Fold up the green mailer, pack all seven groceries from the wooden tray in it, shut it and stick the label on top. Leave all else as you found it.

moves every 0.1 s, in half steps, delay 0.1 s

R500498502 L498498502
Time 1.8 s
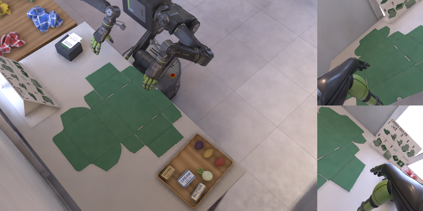C560 R428896578500600500429500430096t515488623i521606624m504606625r487607622l472604602e389848648 L498889516500600500571500570096t515512623i521394624m504394625r487393622l472396602e570887556

R500494502 L498492502
R498482502e502484498 L500482502e500488500
R498468502e502468498 L500468502e498476498
R498456502e502458498 L498454502e498462500
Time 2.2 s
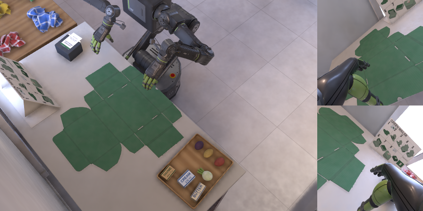C560 R428893578500600500429500430096t515488623i521606624m504606625r487607622l472604602e390846648 L498887516500600500571500570096t515512623i521394624m504394625r487393622l472396602e570885556

R500448502e504454499 L498446502e502446502
R500446502e504454499 L498446502e504444501
R501454504e502458498 L498454502e502456502
R501456504e502458498 L500454502e500460500
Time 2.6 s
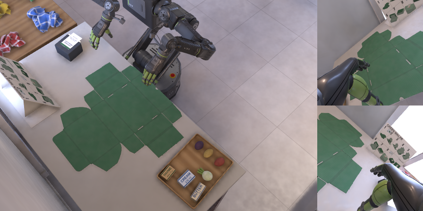C560 R428882577500600500429500430096t515488623i521606624m504606625r487607622l472604602e390837648 L498876516500600500571500570096t515512623i521394624m504394625r487393622l472396602e571874556

R500458502e502458498 L498456502e498464498
R498458502e502458498 L498456502e498462498
R498458502e502458498 L498458502e498464498
R500458502e502458498 L500456502e500462500
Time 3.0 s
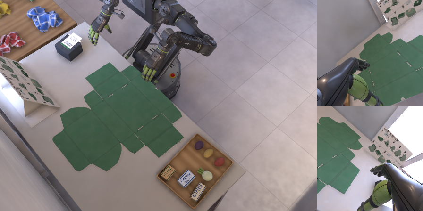C560 R428874578500600500429500430096t515488623i521606624m504606625r487607622l472604602e390828648 L498867516500600500571500570096t515512623i521394624m504394625r487393622l472396602e571865556

R501458504e502460498 L500456502e498464498
R501466504e501464496 L500464502e493476497
R500480502e499476496 L498478502e493494497
R500492502 L499492504e496502499
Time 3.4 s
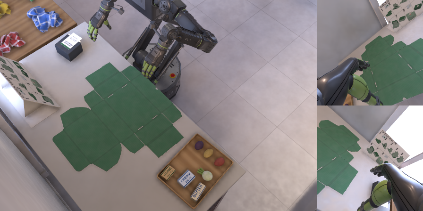C560 R428866578500600500429500430096t515488623i521606624m504606625r487607622l472604602e390819648 L498860516500600500571500570096t515512623i521394624m504394625r487393622l472396602e571857556

hold
hold
hold
hold
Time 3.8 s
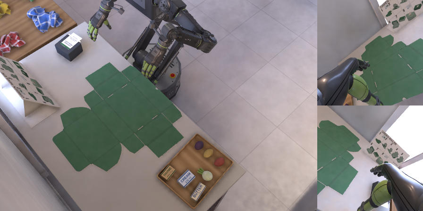C560 R428866578500600500429500430096t515488623i521606624m504606625r487607622l472604602e390818648 L498860516500600500571500570096t515512623i521394624m504394625r487393622l472396602e570858556

B500502500
B499506500
B498513500
B497520500
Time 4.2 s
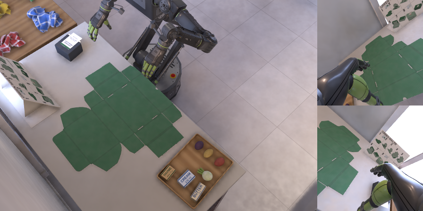C560 R429866577500600500429500430096t515488623i521606624m504606625r487607622l472604602e390818647 L499859516500600500571500570096t515512623i521394624m504394625r487393622l472396602e571857555

B496526500
B495532500
B494538500
B493544500
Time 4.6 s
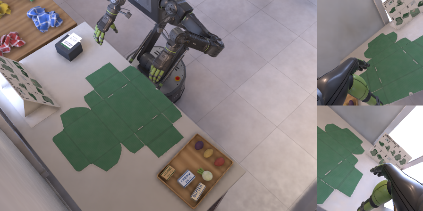C560 R439866569500600500429500430096t515488623i521606624m504606625r487607622l472604602e399818641 L509859508500600500571500570096t515512623i521394624m504394625r487393622l472396602e579858549

B492548500
B492552499
B492555499
B491557500
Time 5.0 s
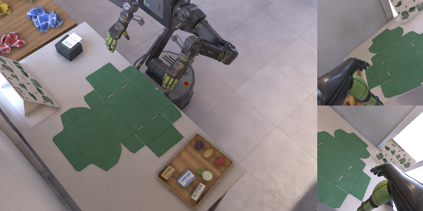C560 R457866556500600500429500430096t515488623i521606624m504606625r487607622l472604602e416818629 L526859495500600500572500570096t515512623i521394624m504394625r487393622l472396602e596858536

B491558500
B491559500
B491560500
B491559500
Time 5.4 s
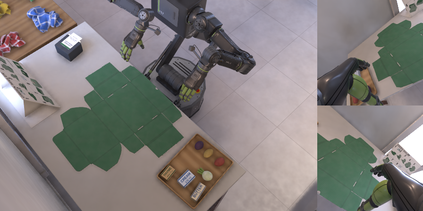C560 R477866541500600500429500430096t515488623i521606624m504606625r487607622l472604602e436818614 L547859480500600500572500570096t515512623i521394624m504394625r487393622l472396602e616858521

B491557499
B492555499
B492552500
B493548500
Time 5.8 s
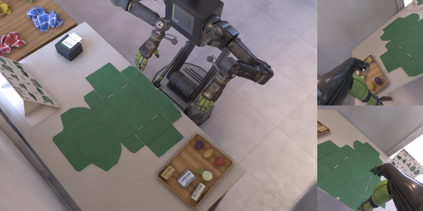C560 R497866526500600500428500430096t515488623i521606624m504606625r487607622l472604602e456818599 L566860465500600500572500570096t515512623i521394624m504394625r487393622l472396602e636857506

B493543500
B494538500
B495532500
B496526500
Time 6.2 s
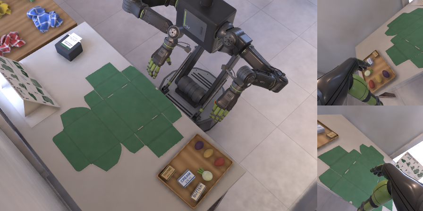C560 R512866515500600500428500430096t515488623i521606624m504606625r487607622l472604602e471818587 L581860454500600500572500570096t515512623i521394624m504394625r487393622l472396602e652857494

B497520500
B498514500
hold
hold
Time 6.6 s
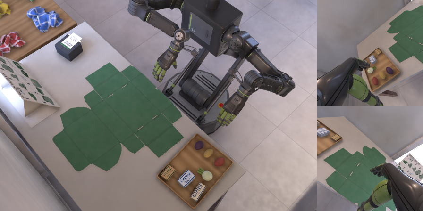C560 R518866510500600500428500430096t515488623i521606624m504606625r487607622l472604602e479818582 L587860449500600500572500570096t515512623i521394624m504394625r487393622l472396602e660857488

hold
hold
hold
hold
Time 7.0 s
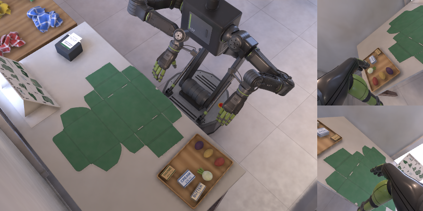C560 R517866511500600500428500430096t515488623i521606624m504606625r487607622l472604602e479818581 L587859449500600500572500570096t515512623i521394624m504394625r487393622l472396602e660857488

hold
hold
hold
R501498504
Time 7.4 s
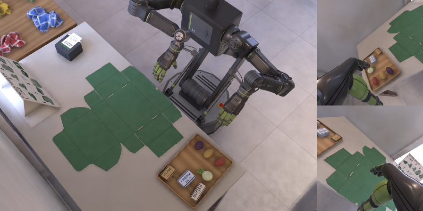C560 R518866510500600500428500430096t515488623i521606624m504606625r487607622l472604602e479818581 L587860449500600500572500570096t515512623i521394624m504394625r487393622l472396602e660857488

R505500503500500498500
R510504502499500492500 L500498502
R517508503500502484500e496504503
R525512506498504476500e495502505
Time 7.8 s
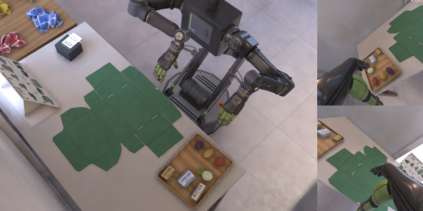C560 R520867510504600500428503430096t515488623i521606624m504606625r487607622l472604602e479818581 L587860449500600500572500570096t515512623i521394624m504394625r487393622l472396602e659857488

R536514509497506468500e493506505
R546516511498508460500e489510508
R555514514501512451500e487512508
R561508515501516443500e483514511
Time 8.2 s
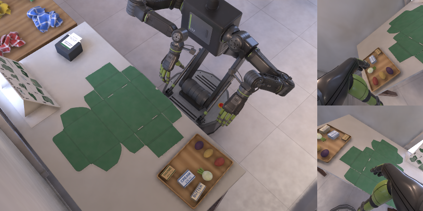C560 R529870512530595498428521434096t515488623i521606624m504606625r487607622l472604602e477820583 L587860449500600500572500570096t515512623i521394624m504394625r487393622l472396602e660857488

R567502516502520437500e482514513
R572494519507524428500e480518517
R574482521510528422500e480520517
R572466519515534417500e479522519
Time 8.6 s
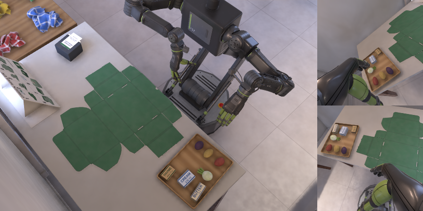C560 R546869515571570493438558447096t515488623i521606624m504606625r487607622l472604602e473823586 L587860449500600500572500570096t515512623i521394624m504394625r487393622l472396602e659858488

R567452516521540412500e479522521
R556440509528544407500e479524523
R541428504535548401500e477526524
R522420497541550399500e478528526
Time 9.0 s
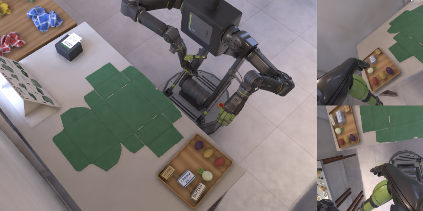C560 R560856516595515473478594475096t515488623i521606624m504606625r487607622l472604602e469827590 L587860449500600500572500570096t515512623i521394624m504394625r487393622l472396602e660857488

R500416490547552396500e478530528
R477422481554552392500e478532530
R454428475558552390500e479532532
R433446470560554390500
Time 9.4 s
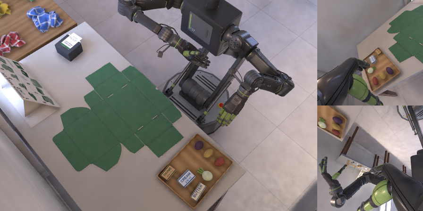C560 R558837511567466434550586507096t515488623i521606624m504606625r487607622l472604602e464833597 L587860449500600500572500570096t515512623i521394624m504394625r487393622l472396602e659858488

R414464469564554389500
R398488469563552387500
R389512475561552387500
R384534486560554391500
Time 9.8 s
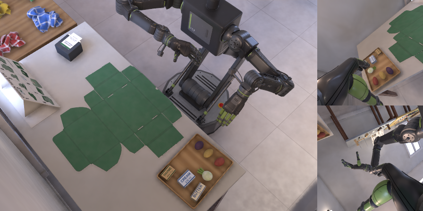C560 R536832502504476403599516501096t515488623i521606624m504606625r487607622l472604602e460839604 L587860449500600500572500570096t515512623i521394624m504394625r487393622l472396602e659858488

R384556498559554396500e489522536
R388574511555556398500e491520536
R396588524552558403500e491522536
R409596538549558409500e493522533
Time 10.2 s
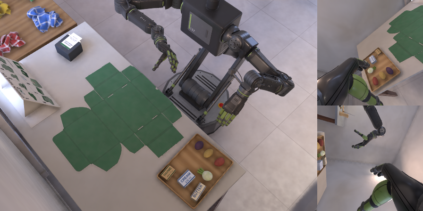C560 R510848502467533411575452454096t515488623i521606624m504606625r487607622l472604602e457845612 L587860449500600500572500570096t515512623i521394624m504394625r487393622l472396602e659858488

R423598552546558418500e495518531
R435600563545558426500e496516527
R446598571542558435500e498514525
R457590577538556444500e498512527
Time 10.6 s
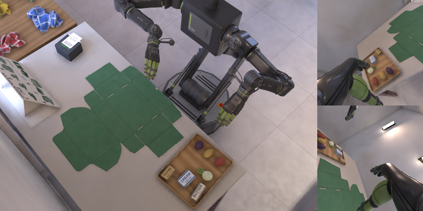C560 R494872515470579446513447416096t515488623i521606624m504606625r487607622l472604602e456849620 L587860449500600500572500570096t515512623i521394624m504394625r487393622l472396602e659858488

R468578580535554452500e499510520
R476570579534550460500e499508518
R481560576531544467500e500506516
R486548569526538474500
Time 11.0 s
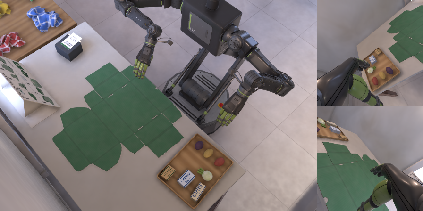C560 R488890533486597478464475410096t515488623i521606624m504606625r487607622l472604602e455852626 L587859449500600500572500570096t515512623i521394624m504394625r487393622l472396602e659858488

R491540562523532480500
R496528553520528485500
R497520543515522490500
R499514531511514492500
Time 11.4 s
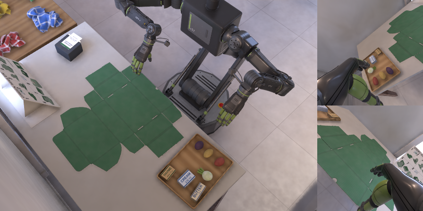C560 R486898546498600496441495419096t515488623i521606624m504606625r487607622l472604602e455854629 L587859449500600500572500570096t515512623i521394624m504394625r487393622l472396602e660858488

R499508518508508497500
hold
R500498502500500500500
hold
hold
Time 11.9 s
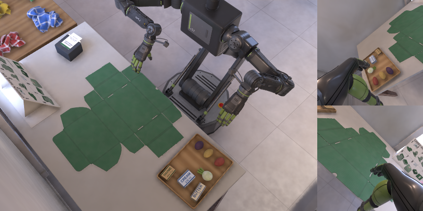C560 R486900549500600500437500423096t515488623i521606624m504606625r487607622l472604602e455854630 L587860449500600500572500570096t515512623i521394624m504394625r487393622l472396602e659858488

hold
hold
R499498504
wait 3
Rm500499500
Ri498500500m500488501r500493501l500499501
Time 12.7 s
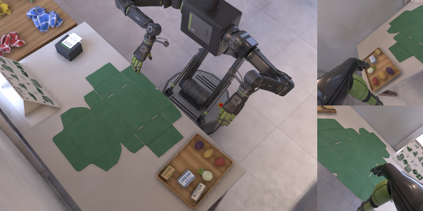C560 R486900549500600500437500422096t515488623i521606624m504606625r487607622l472604602e455854630 L587860449500600500572500570096t515512623i521394624m504394625r487393622l472396602e659858488

Ri496500500m500457488r500467498l502482507
Ri495500500m501442464r502438474l505451500
Ri496500500m502455454r502444453l507437474
Rm502479464r503467451l505454452
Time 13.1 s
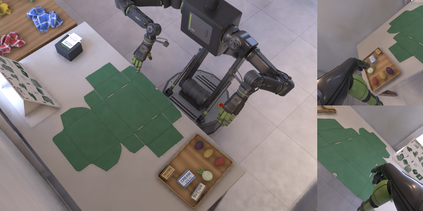C560 R486900549500600500437500422077t515488623i517606624m505555604r487557610l474570608e455854630 L587860449500600500572500570096t515512623i521394624m504394625r487393622l472396602e659858488

Rm501495484r502492471l503482460
Rm501498493l500499480
Rm500499495l501500496
Rt500501500i500499500r500501496l501501497 L491502505
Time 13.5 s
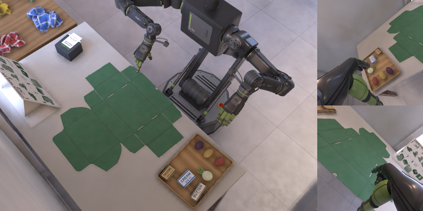C560 R486900549500600500437500422072t515488623i515605624m506544577r490539570l478538562e455854630 L587860449500600500572500570096t515512623i521394624m504394625r487393622l472396602e659858488

R501502504498500500500 L469512509e506476501
R501504504496500503500t500503501i500497501r500500498 L452522514e493482493
R501506504494500503500r500500499l500500499 L442528515e468516479
R500506502495500505500t500503501i500497501 L433530514500502502500e446542468
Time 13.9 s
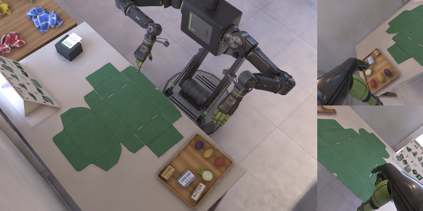C560 R486900549499600498437498422069t515489623i515604624m506543574r490540567l479539560e455854631 L580863451500600500572500570096t515512623i521394624m504394625r487393622l472396602e659854488

R502508502497500505500t500504501i500497501 L426536518
R502506502495500505500t500502501i500497501 L419542523
R503506504493500505500t500504501i500494501 L413546524498502500500
R503508506493500505500t500514503i500484503m500500498r500500498l500501498 L413544524
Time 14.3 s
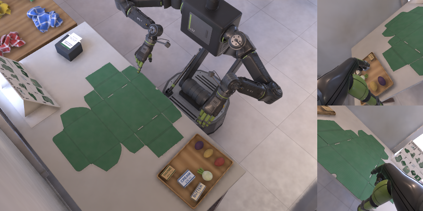C560 R487902549495600495437493423064t515493625i515600626m506543574r490540566l479539560e455856631 L563872454500600501572500569096t515512623i521394624m504394625r487393622l472396602e646865481

R503508506495500505500t500503500i500496500m500500501r500500499l500501500 L413544524
R503508504494500503500t500500499i500500499m500500501l500500501 L413544524500502500500
R503506504492500503500r500500501 L415546523
R503506504493500505500t500500499i500500499 L414546521
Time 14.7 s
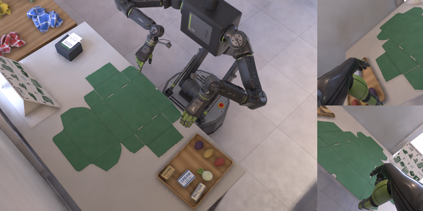C560 R487904549492599490437487423055t515498625i515593626m506543574r490540565l479539560e456859632 L544882458500600500573499568096t515512623i521394624m504394625r487393622l472396602e629874477

R503508504495500505500t500503500i500497500 L414546521
R502510502495500505500t500504500i500496499 L415544523498502500500
R502508502493500505500t500503500i500496497 L415542523
R503508504493500505500t500503499i500496495 L412544522
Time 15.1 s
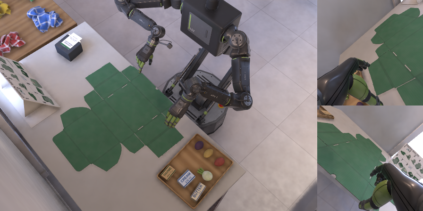C560 R487906549488598486438481424051t515501625i516590625m506543574r490540566l479539560e456861632 L525893463501600500574499567096t515512623i521394624m504394625r487393622l472396602e612880477

R503508504495500505500t500503499i500496494 L412544522500502502500
R502508502495500505500t500504496i500497494 L412546522
R504508501495500505500t499505493i499497494 L414546521498502502500
R504508501493500505500t499504493i499497494 L414546521
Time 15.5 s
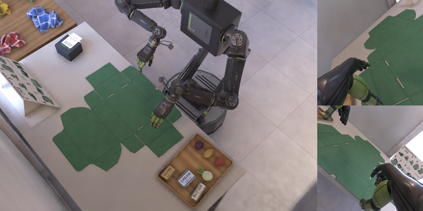C560 R487908549485597481439476425043t516505623i516584618m506543574r490540566l479539560e457864633 L506903467501600501575499566096t515512623i521394624m504394625r487393622l472396602e596885481

R504508501493500505500t500504493i500497494 L415546523
R504508501495500505500t500506492i500498497e502506500 L415548523
R504508501495500505500t501511498i501491499m500500498r500500499l500500498e502504498 L417546523498502500500
R502508502495500505500t500503496i501496496m500500499r499500500l500500499 L419544523
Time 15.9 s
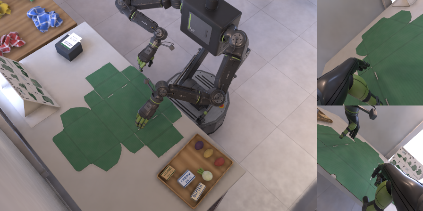C560 R488910549482595477440470426035t515512613i515581612m506543574r490540566l479539560e457866633 L487914472501600500575499566096t515512623i521394624m504394625r487393622l472396602e581887488

R502508502495500505500t501503494m501500500 L432538519
R502502502t500504498i500498499m500500499r500500499 L453524511500500502500
R504500501498500502500t501501496i500501499m500500501r500501500 L476512504
Rt500500498i500501499 L492504499
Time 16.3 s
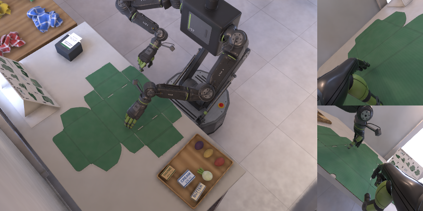C560 R488912549479594474440466427026t516518609i516575609m506543573r490540566l479539559e458868633 L473921475501600500576499565096t515512623i521394624m504394625r487393622l472396602e568886495

Rr500500501
L504498499
hold
hold
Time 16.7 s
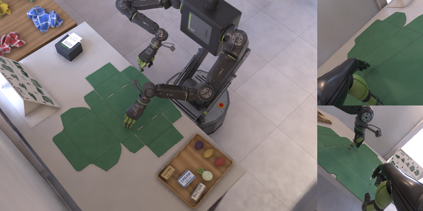C560 R488912549479594474441466427028t516517607i516577607m506543574r490540566l479539559e458868633 L473922475501600500576500565096t515512623i521394624m504394625r487393622l472396602e567886496

hold
R504498497 L504496501
hold
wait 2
R502506498 L502506500
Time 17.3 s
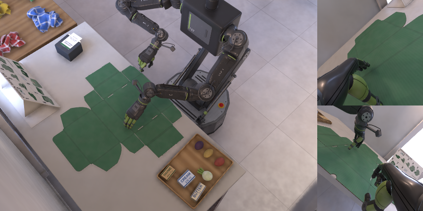C560 R488912549479594474441466427028t516517607i516577607m506543574r490540566l479539559e458868633 L473921475501600500576500565096t515512623i521394624m504394625r487393622l472396602e567886496

R499516496498500502500 L502514500
R497526492 L502518500
R496532488496500503500 L502516500
R496534488 L502510502
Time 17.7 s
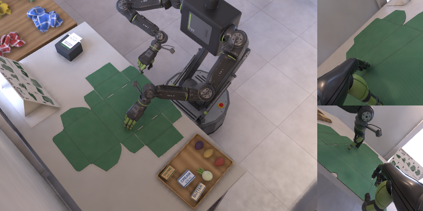C560 R487917548478594473441465427028t516517607i516577607m506543574r490540566l479539559e458870633 L473925475501600500576500565096t515512623i521394624m504394625r487393622l472396602e567887496

R496534488 L502504502
R496536490498500502500 L502500500
R497538492e506514497 L502502500
R497538496498500500500e506512497 L502504500
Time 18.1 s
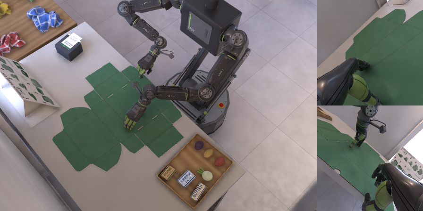C560 R486925545477593472441463428028t516517607i516577607m506543574r490540566l479539559e460875632 L473926475500600500576500565096t515512623i521394624m504394625r487393622l472396602e568888497

R500538498e506514499 L502506500
R502530500
R502516500
R500508500
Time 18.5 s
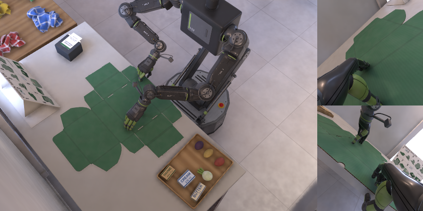C560 R486932545477593471441463428028t516517607i516577607m506543574r490540566l479539559e461878632 L473926475500600499576501565096t515512623i521394624m504394625r487393622l472396602e568888497

hold
R502498500 Lm501498501
hold
L504504501
L507506503
L507506505m500498500
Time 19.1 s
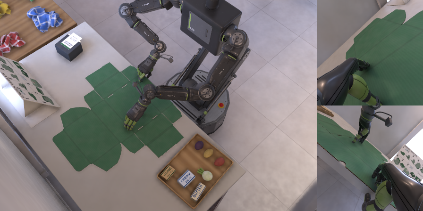C560 R486933545477593471441463428028t516517607i516577607m506543574r490540566l479539559e461878632 L473926475500600499576501565096t515512623i521394624m504394626r487393622l472396602e568888497

L511506506
L513506508
L516504510
L516504512m501505501
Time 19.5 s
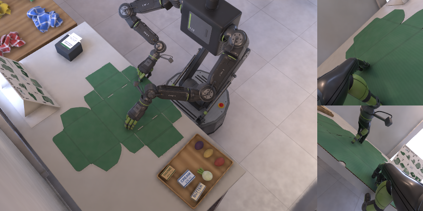C560 R486933545477593471441463428028t516517607i516577607m506543574r490540566l479539559e461878632 L474926476500600499576501565096t515512623i521394624m504388625r487393622l472396602e569889497

Ri500501500 L516504512m501506501
L516504510m501507501
L513504508m500508501
L511504504m500508501
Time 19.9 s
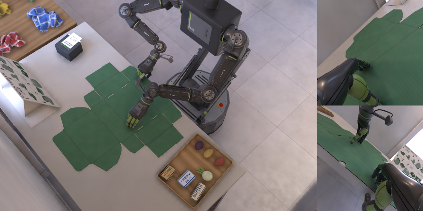C560 R486933545477593471441463428029t516517607i516578607m506543574r490540566l479539559e461878632 L477927478500600499576501565096t515512623i521394624m505390625r487393622l472396602e572890496

Ri500499500 L507504503t500501500m500508501
hold
Lm500508502
hold
